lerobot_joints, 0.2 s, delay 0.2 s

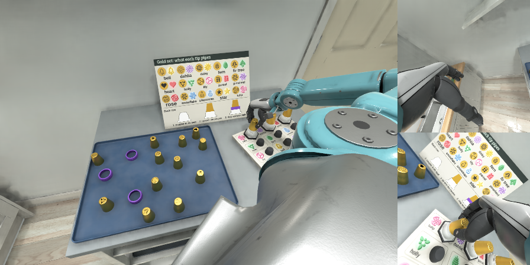R joints 87 119 -115 106 62 -23 32, 255 -626 910, 0 0 -100, 90 -44 0, 23, tips 15 26 124, 21 65 125, 4 64 125. L joints 123 26 -54 65 67 -115 31, 520 226 1426, 0 0 -100, -100 0 0, 96, tips 15 12 123, 21 -106 124, 4 -106 125. Torso joints 350. Base. Head -52 46. Camera 103 -64 1407, 43 -55 -72, -79 -62 0
{"right_j1.pos": 87.1, "right_j2.pos": 118.8, "right_j3.pos": -115.0, "right_j4.pos": 106.4, "right_j5.pos": 61.9, "right_j6.pos": -23.3, "right_j7.pos": 32.2, "right_grip.pos": 24, "right_thumb_x.pos": 15.2, "right_thumb_y.pos": 26.3, "right_thumb_z.pos": 124.4, "right_index_x.pos": 21.3, "right_index_y.pos": 64.7, "right_index_z.pos": 125.5, "right_middle_x.pos": 3.8, "right_middle_y.pos": 64.1, "right_middle_z.pos": 124.9, "left_j1.pos": 123.5, "left_j2.pos": 26.0, "left_j3.pos": -53.9, "left_j4.pos": 65.0, "left_j5.pos": 67.5, "left_j6.pos": -114.9, "left_j7.pos": 31.3, "left_grip.pos": 100, "left_thumb_x.pos": 15.2, "left_thumb_y.pos": 12.0, "left_thumb_z.pos": 123.1, "left_index_x.pos": 21.2, "left_index_y.pos": -105.7, "left_index_z.pos": 124.2, "left_middle_x.pos": 4.1, "left_middle_y.pos": -106.2, "left_middle_z.pos": 125.3, "t1.pos": 349.6, "forward.pos": 0.0, "left.pos": 0.0, "turn_left.pos": 0.0, "pan.pos": -52.0, "tilt.pos": 46.0}

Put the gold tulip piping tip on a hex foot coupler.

{"right_j1.pos": 87.5, "right_j2.pos": 118.5, "right_j3.pos": -116.0, "right_j4.pos": 106.1, "right_j5.pos": 61.0, "right_j6.pos": -22.8, "right_j7.pos": 32.9, "right_grip.pos": 9, "right_thumb_x.pos": 16.9, "right_thumb_y.pos": 39.1, "right_thumb_z.pos": 121.4, "right_index_x.pos": 20.7, "right_index_y.pos": 55.1, "right_index_z.pos": 122.6, "right_middle_x.pos": 4.0, "right_middle_y.pos": 61.3, "right_middle_z.pos": 124.0, "left_j1.pos": 123.5, "left_j2.pos": 26.0, "left_j3.pos": -53.9, "left_j4.pos": 65.0, "left_j5.pos": 67.4, "left_j6.pos": -114.9, "left_j7.pos": 31.3, "left_grip.pos": 100, "left_thumb_x.pos": 15.2, "left_thumb_y.pos": 12.0, "left_thumb_z.pos": 123.1, "left_index_x.pos": 21.2, "left_index_y.pos": -105.7, "left_index_z.pos": 124.2, "left_middle_x.pos": 4.1, "left_middle_y.pos": -106.2, "left_middle_z.pos": 125.3, "t1.pos": 349.6, "forward.pos": 0.0, "left.pos": 0.0, "turn_left.pos": 0.0, "pan.pos": -52.0, "tilt.pos": 46.0}
